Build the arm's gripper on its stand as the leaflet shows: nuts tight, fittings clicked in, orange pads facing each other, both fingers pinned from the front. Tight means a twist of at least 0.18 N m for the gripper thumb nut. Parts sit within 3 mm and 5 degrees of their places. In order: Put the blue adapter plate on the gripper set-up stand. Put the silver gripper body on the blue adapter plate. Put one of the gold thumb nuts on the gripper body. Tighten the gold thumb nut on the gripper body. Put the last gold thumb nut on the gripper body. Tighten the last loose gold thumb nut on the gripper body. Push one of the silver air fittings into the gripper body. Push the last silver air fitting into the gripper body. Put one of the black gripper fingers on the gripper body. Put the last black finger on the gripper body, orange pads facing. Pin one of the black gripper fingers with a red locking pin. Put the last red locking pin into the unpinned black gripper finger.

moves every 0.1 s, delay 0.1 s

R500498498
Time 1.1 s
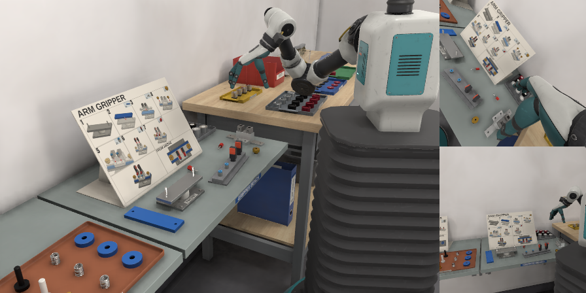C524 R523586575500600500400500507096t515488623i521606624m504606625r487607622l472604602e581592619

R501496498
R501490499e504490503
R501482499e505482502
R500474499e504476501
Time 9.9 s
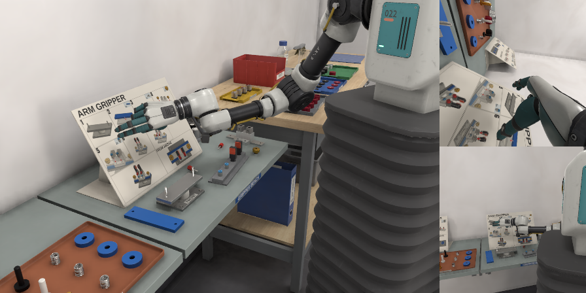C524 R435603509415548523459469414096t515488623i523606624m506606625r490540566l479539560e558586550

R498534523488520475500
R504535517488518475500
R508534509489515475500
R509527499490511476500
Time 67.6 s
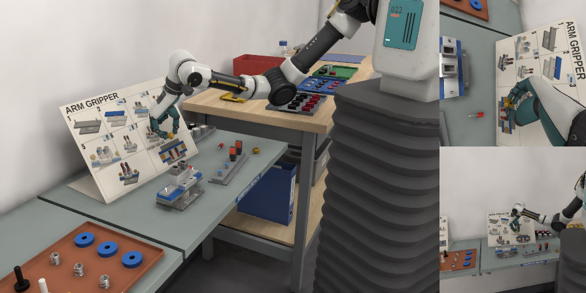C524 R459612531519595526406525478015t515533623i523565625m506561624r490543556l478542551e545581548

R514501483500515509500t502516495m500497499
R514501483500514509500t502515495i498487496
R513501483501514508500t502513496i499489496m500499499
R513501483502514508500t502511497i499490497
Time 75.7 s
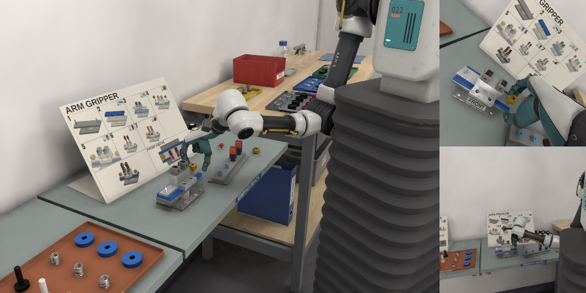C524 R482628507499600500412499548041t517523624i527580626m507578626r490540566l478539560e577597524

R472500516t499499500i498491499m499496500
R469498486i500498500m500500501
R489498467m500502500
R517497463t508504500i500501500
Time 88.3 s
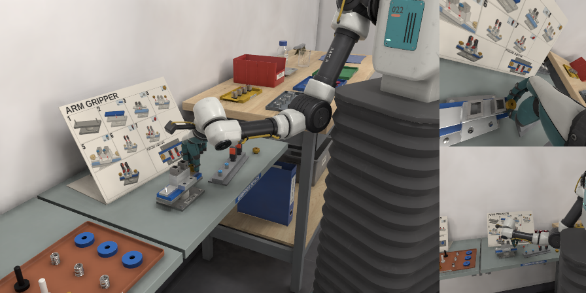C524 R477630508500600500457500590016t508532623i524561625m506563625r490542556l478542551e563591514

Rt500496500i500505500m500505500
Rt505491500i500510500m500509500r500499502l500500502
Rt507492500i500507500m500504500r500501505l501499505
Rt506496500r500500506
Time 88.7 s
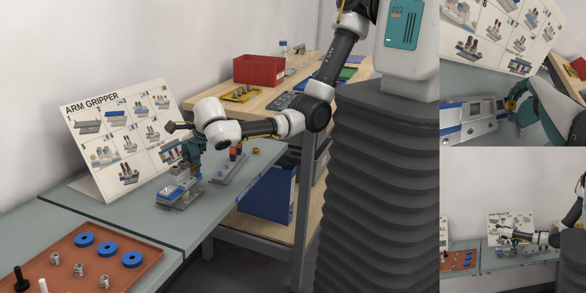C524 R477630508500600500457500590028t508526624i524567625m506570625r490541558l478541552e563590514

Rt503500501i500500501r500499504l500500503
R502498499500496500500r500499503l500500502
R502498499500489500500
R501498500500472500500t501500500m500501501r500500502l500500501
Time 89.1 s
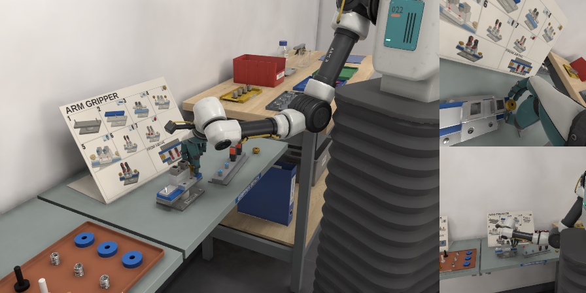C524 R477630508500600500456500590034t514522624i524571626m506571625r490540564l478540557e563591514

R501499501500456500500t501500500l500500501
R502498501500447500500
R502498500500448501500l501499501
R501497499499467501500
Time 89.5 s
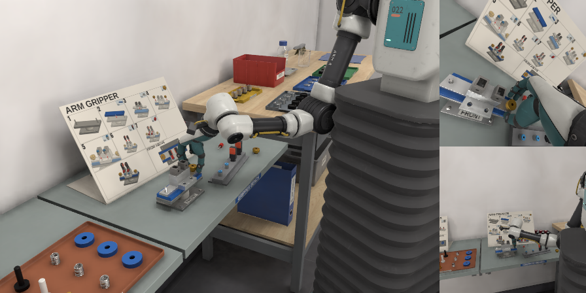C524 R477630508501600500415500553034t515522624i524571626m506572626r490540566l478540559e572595524

R501498499499488501500
hold
hold
R500499498500499499500t500506500i500493500m500493500
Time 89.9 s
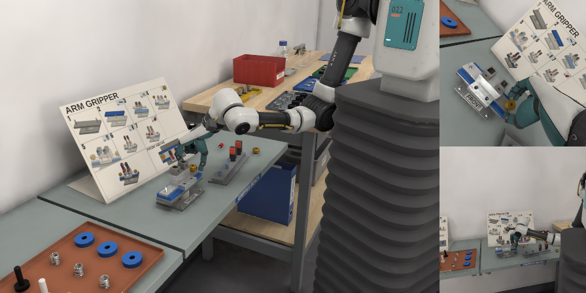C524 R477630508500600500403500526034t515522624i524571626m506572626r490540566l479539559e574597531

Rt500512500i500488500m500487500
R500499500t500505499i499497499m500497499
Rt501515496i499493498m500494497r500501498l500500499
Rt503527490i498488495m500489494r500500497l500500497
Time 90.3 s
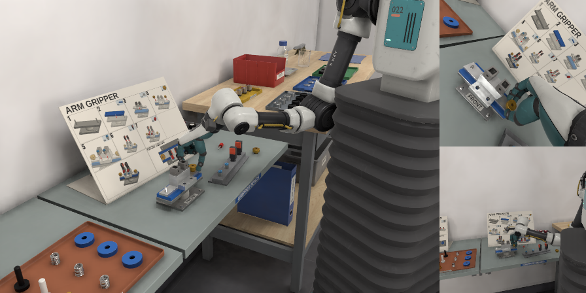C524 R477630508500600500403501525020t515528625i524562626m506564626r490540566l479539559e574596531

R500498500501502500500t504534485i498484494m500485493
R500498500501516500500r500500497l501501497
R500498500500531500500i497485494m499485493r500500497
R500498500500539501500t503532486r500500497l501501498
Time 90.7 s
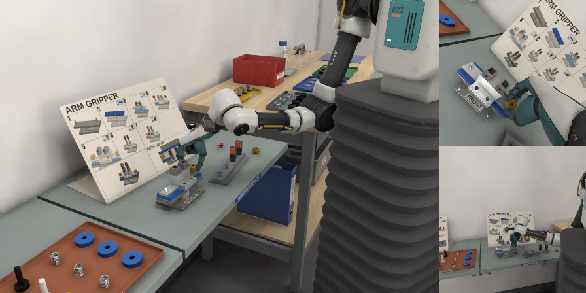C524 R477630508501600500406501533016t516531624i524561624m507563624r491540563l479539556e573596529

R500498501501540500500t506532486i497486495m498483493r500500497l500500498
R501498501501540500500t510532486i498488495m498482492l500500498
R502498502501538500500t513532486i498489496r499501497l500500498
R503497502501525500500
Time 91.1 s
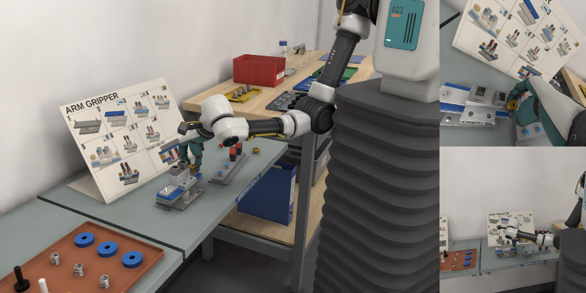C524 R476630507500600500438501578014t507532623i524557624m506565625r491540559l479540553e567593517

Rt517531486m500481491l500501499
Rt518530487r500501499l500501499
hold
Rt519529488m500482492r500502499l500501499
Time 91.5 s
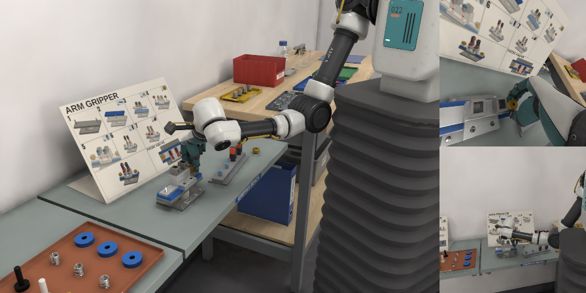C524 R476630507500600500456500590013t506533623i525557624m506565625r490541557l479541552e563591514

Rt519529488i497490496
Rt514522492i498493497m499486494
Rt504508498i499497499m499495498r500499500
Rt499499500i500501500m499501500l500499501
R502498502t499497500i500503500m500503500
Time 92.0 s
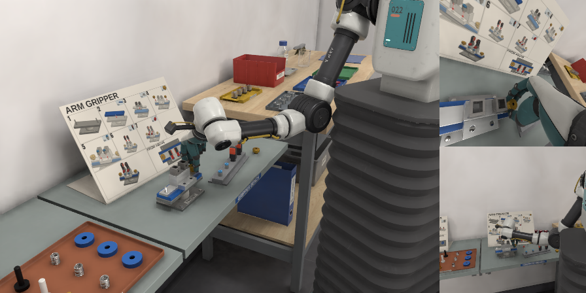C524 R477630507500600500456500590015t507532623i525558624m506565625r490542556l478542551e563591514

Rt500496500i500505500m500505500
Rt504491500i500511500m501507500r500499502l501498502
Rt507491501i500512501m501503500r500499506l501498505
Rt506495501i498508501r500499505
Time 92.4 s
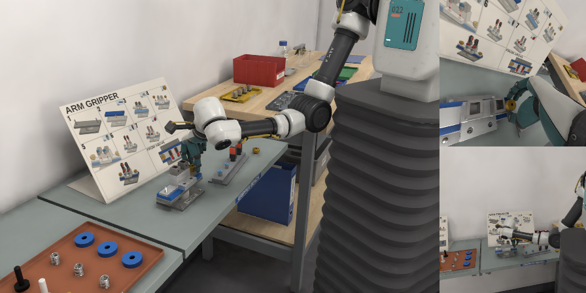C524 R477630508500600500456500590030t509524623i526567624m506572625r490541558l478540553e563591514

Rt504499501i498502501
R501498499500496500500t502501500r500500502l500500502
R501498499500489500500t501501500r500500502
R501499500499472500500r500500502l500500502
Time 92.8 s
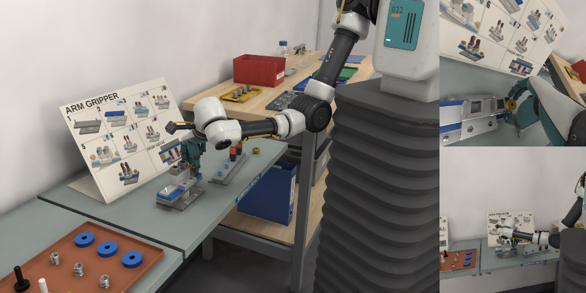C524 R477630508501600500453500588035t514522624i524572626m506571625r490540563l478539557e563591514

R502499500499456500500r500500502
R502498500500447500500r500500502l501500502
R502498500500449501500r500500502
R501498500500467501500
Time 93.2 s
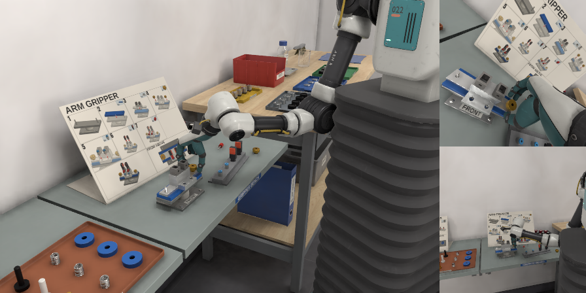C524 R477630508501600501410501543034t515522624i524572626m506571625r490540565l479539559e571595524

R501498499
hold
R501499498499500500500
hold
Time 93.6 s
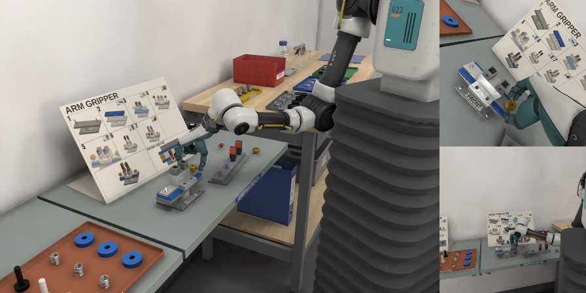C524 R477630508500600501403500525034t515522624i524572626m506571625r490540566l479539560e574596531

hold
hold
hold
hold
R501498500
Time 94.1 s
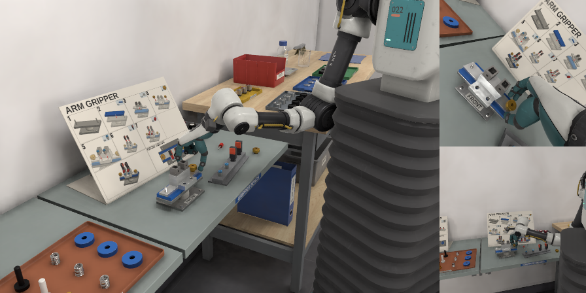C524 R477630508500600500403500525034t515522624i524572626m506571625r490540566l479539560e574596531

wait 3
R500498500t500511500i500487500m500488500
R500498500501501501500
Rt500510500i500492499m500494500
Rt501504499i499497499m500499499
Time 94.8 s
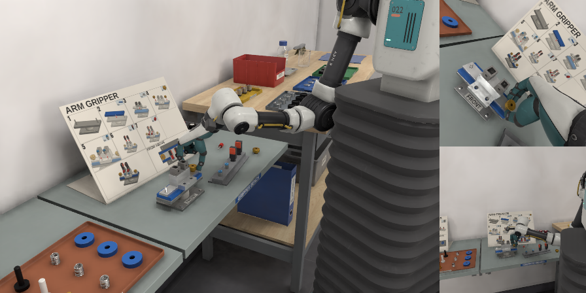C524 R477630508500600500403500525020t514527625i524562626m507562626r490540566l479539560e574596531

Rt502516495i498491497m499494497r500500498l500500498
R500499500500503500500t504528489i497485495m499487494r500500497l500500497
R500499500500516500500t504534485i497482493m499485493r500500497
R500498500500531500500t505534485r500500497l501500497
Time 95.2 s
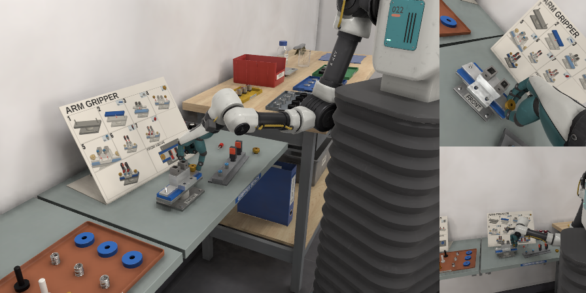C524 R477630508500600500404500527017t514529624i524561626m506561625r490540564l479539558e574596531

R500498500500538500500t507535485i497481493m499484493r500500497
R500498500501540500500i497483493r500500497l501501498
R501498501501540500500t513532487i497486494m499483492r500500497l500500498
R501498501500537500500t514528490i496489496m500486494l500500498
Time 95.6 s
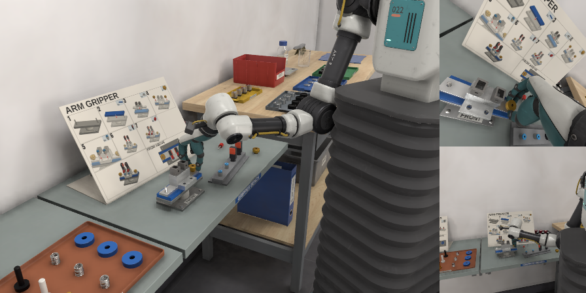C524 R477630508500600500428500570014t507530624i525557625m505562625r491540561l479539555e569594520

R501497501500524500500t514525492i496491497m500487494r500501497l500500498
Rt515523492i497493497m500488494l500501498
Rt516521493i498494497m500489495
Rt516519494i498495498r499501499l500501499
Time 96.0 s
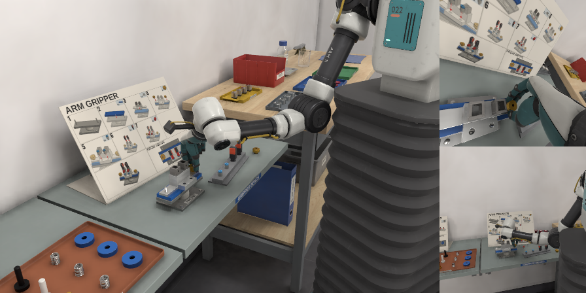C524 R476630508500600500457500590014t507530623i524556625m505562626r491541557l479540552e562590514

Rt517519494m500488495l500501499
R502498501501501500500t516521493i497493497m500487494r499501499
Rt515522493i497492497m500486494r500502499l500501499
Rt515524492i497491497l500501500
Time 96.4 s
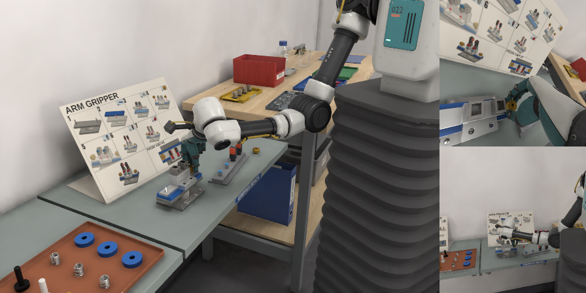C524 R476630508500600501457499590015t510530624i525557625m506563626r490542556l478541551e563590514

R502498502t512519494i498493497m499489495r500501500
Rt504506499i499498499m500496499r500499500
Rt500499500i500501500m500501500l500499500
Rt500497500i500504500m500503500
Rt501496500i500505500m500505500
Rt504492500i501514500m500509500r500500503l500500503
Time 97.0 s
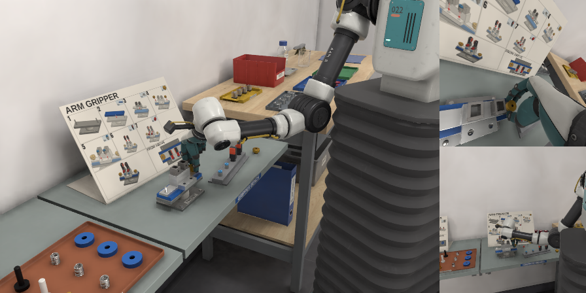C524 R476630508500600501457499590020t509527624i525560625m506564626r490542556l478541551e562590514

Rt505493500i499512500r500499504l501499503
Rt504497500i499507500r500498507l501498506
Rt502501500r500499505
Rm500500499r500500504l500500503
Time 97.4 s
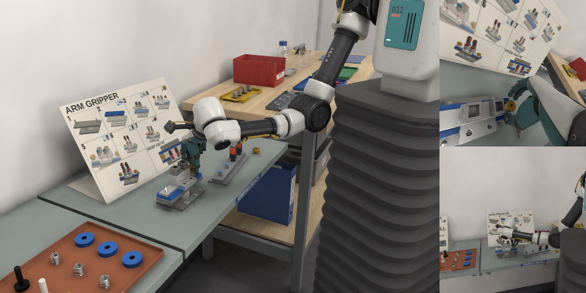C524 R477630508500600501458499591038t514520624i524572625m506573626r490541561l478540555e562590514

R502496499r500500502l500500502
R502485500r500500502
R504474503l501500501
R513471514500499500500r500500501l501500501
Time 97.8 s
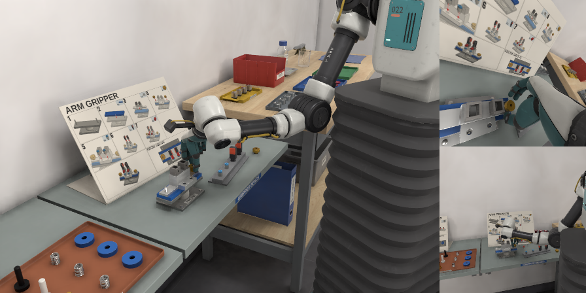C524 R477628508500600501458499591036t515521624i524572625m506573625r490540565l478539559e562590514

R526477527
R534487536500498500500
R537496540500498500500
R538502540500498500500
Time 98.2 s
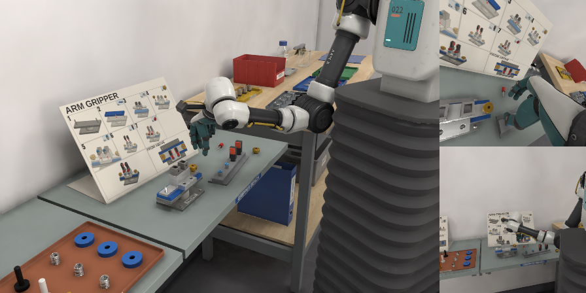C524 R485619518500600501456499590036t515521624i524572625m506573625r490540566l479539559e569594523

R539504540500498499500
R539504540500498499500
R538503540500498500500
R537503540500498500500
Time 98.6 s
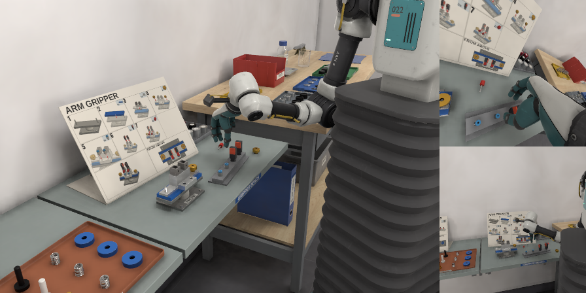C524 R501620536500600500453500588036t515521624i524572625m506573625r490540566l479539559e583597545

R538504540500498500500
R536504538500498499500
R535504537501498499500
R531504533
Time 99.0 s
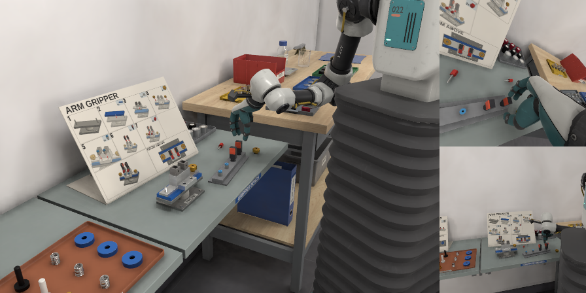C524 R515622551499600500451500587036t515521624i524572625m506573625r490540566l479539559e596586576

R527505529500499500500
R522509523
R515518515500499499500
R510523508
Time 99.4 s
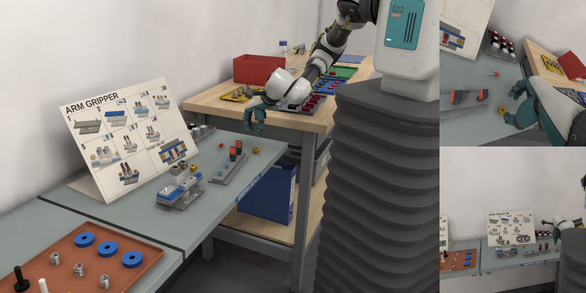C524 R528625567499600500449500586036t515521624i524572625m506573625r490540566l479539559e595559603

R505514502
R502504499
hold
hold
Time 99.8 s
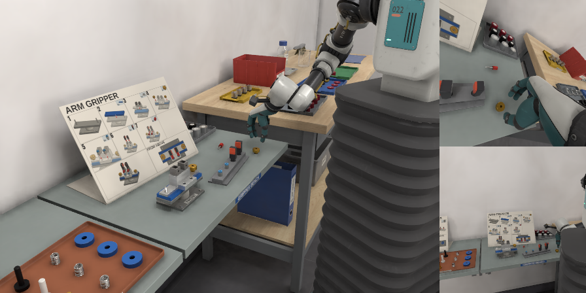C524 R531632570500600500448500586036t515521624i524572625m506573625r490540566l479539559e601562601

hold
hold
R499499497
R498499496
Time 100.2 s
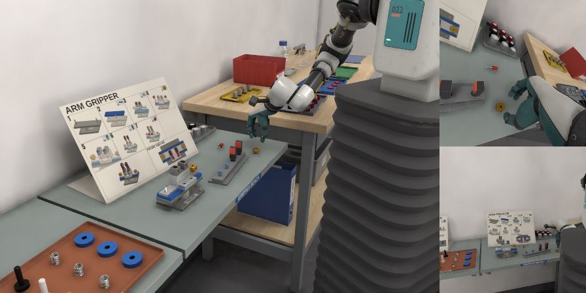C524 R531632570500600500448500586036t515521624i524572625m506573625r490540566l479539559e601562600

hold
hold
R500501499
R499512499
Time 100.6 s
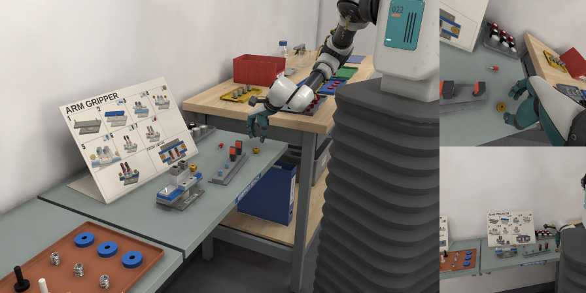C524 R531632569500600500448500586036t515521624i524572625m506573625r490540566l479539559e602563600

R498524499
R498526498
R499521498500499500500
R500511498
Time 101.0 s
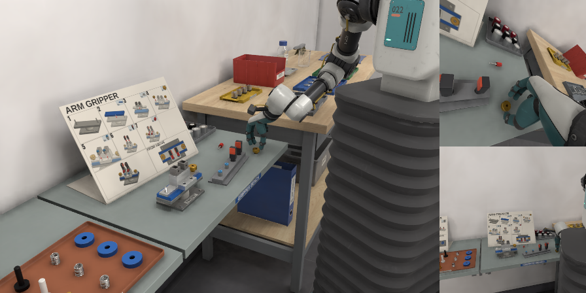C524 R530640569500600500448500586036t515521624i524572625m506573625r490540566l479539559e607571592

R500503499
hold
hold
Rt500505500i500495500m500495500
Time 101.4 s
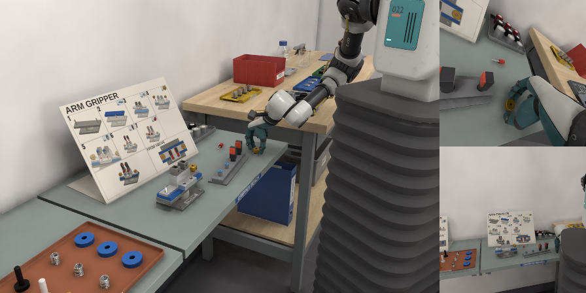C524 R530643569500600500448500585036t515521624i524572625m506573625r490540566l479539559e609573590

Rt500503500i499499500m500499500
Rt501513498i499494499m500495499r500500498l500500499
Rt500504500i500496500m500496500r500500501l500500501
Rt500502501r500500501l500500501
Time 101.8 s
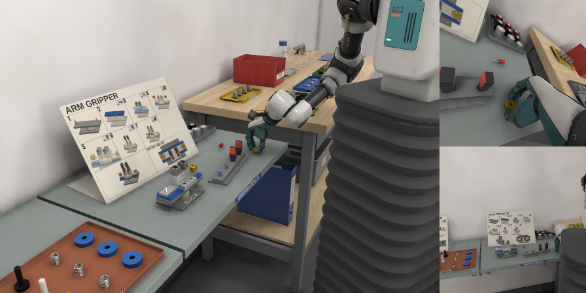C524 R530643569500600500448500585024t515529623i523567625m506568624r490540565l479539559e609573590

Rt500496501i500503501m500497501
Ri500503500m500496500
Rt501512497i499494499m500495499r500500499l500500499
R500499498t502526491i498485496m500491495r500500497l500500497
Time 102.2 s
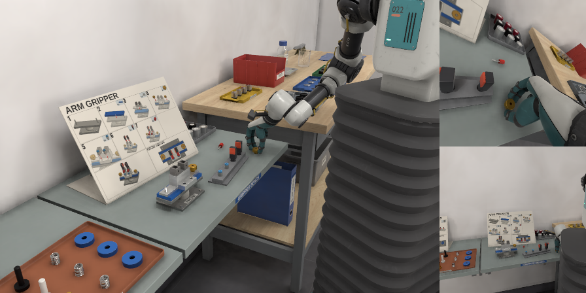C524 R530643569500600500448500585024t515527624i524569625m506564625r490540566l479539560e609573590

Rt503529489i498484496m499489495l501500497
Rt503524490m499489495r500500497l501501497
R500498499t503523491i498484495r500500497l501501497
R500495499t502522492i498485495m500490496r500500497
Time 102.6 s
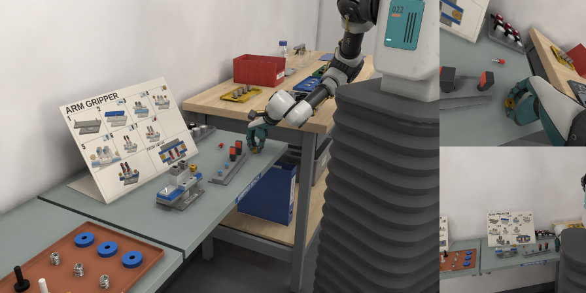C524 R530643569500600500448500585015t515533623i523566625m505562624r490540563l479540556e609574590

R499492498t502521492m500491496r500500497l500500498
R499487498t502519493i499487496m500493497r500500497l500500498
R499481497t502517495i499489497m500494498l500500498
R498472491500498500500t501515495m500495498r500501498l500501498
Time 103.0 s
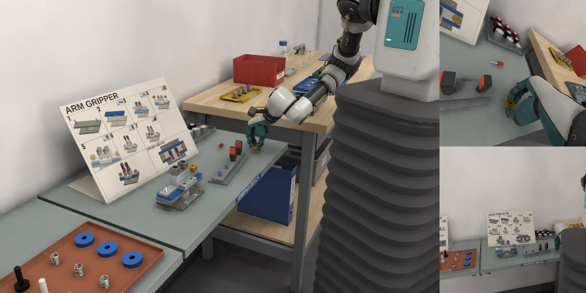C524 R530639569500600500448500585016t515533623i524565625m506562624r491540559l479540553e608572592

R496465481500495500500t501514496i498490497
R493460472500492500500t501512496i498491497m500496498r499501498l500501499
R490460465500490500500t502511497i499492498m500496499r499501499l500501499
R485464460500489500500m500497499
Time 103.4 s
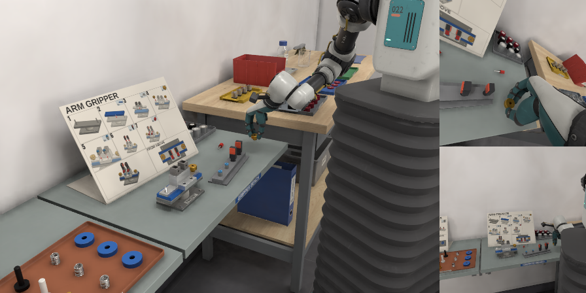C524 R528625561500600500440500580017t515532624i524565625m506562624r490541557l479541552e603569595

R480471458500490500500t502512496r500502499
R473479456501490500500m500496498
R468486457501490499500t502513496i498490497m500495498
R465491458501491499500
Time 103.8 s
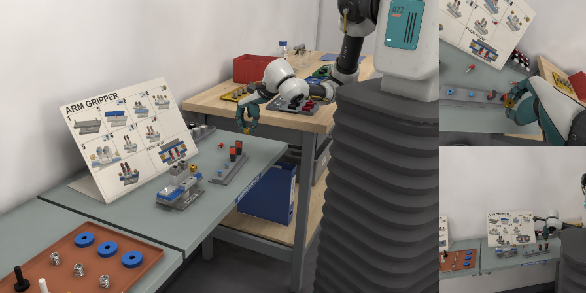C524 R519614544500600500429500571017t515532624i524565626m506562624r490543556l478542551e602588572

R463493459501491499500t502514496i498489497m500494498
R463494460501492500500t502515496
R464494461501492500500
R464494460500491500500m500496499
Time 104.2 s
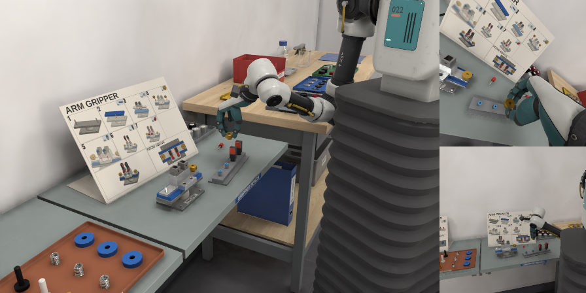C524 R506612529501600501422500562016t515532624i524564625m506561624r490543556l478542551e590598544

R464494460500491500500t501513496i499491497
R464494459500492500500t501511497i499492498m500497499
R465495459501492500500t501508498i499493498m500498499
R464495459501492500500t501507498
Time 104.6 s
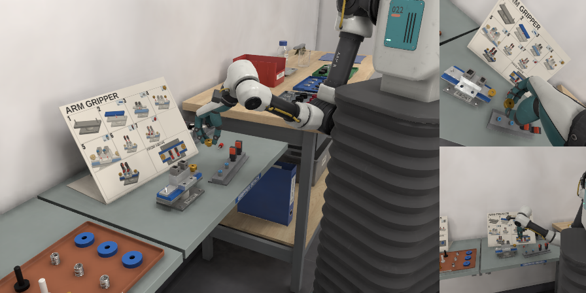C524 R488610510502600502414501551017t515532624i524565626m506562625r490543556l478542551e577597524

R465494460500492500500t501506498i499494498m500499499
R465494460500492501500m500499500r500500501
R464495460500491501500t502508498l500500501
R465497461500491501500t502512497i498493498m500497499
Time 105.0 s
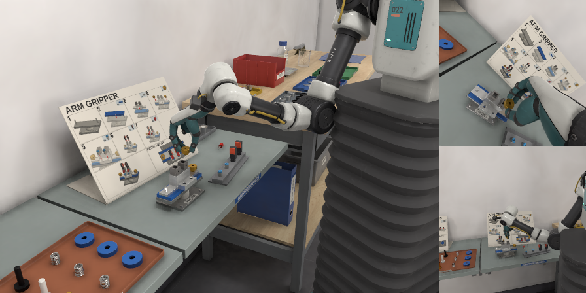C524 R473608492502600504408500540018t515531624i524564625m506562625r490543556l478542551e565590510

R467502463500491501500t502514496i498491497m500496498
R478516473498491501500r500500499l500500499
R491531486496492502500t502512497i499491498
R499537497496495502500t502513497
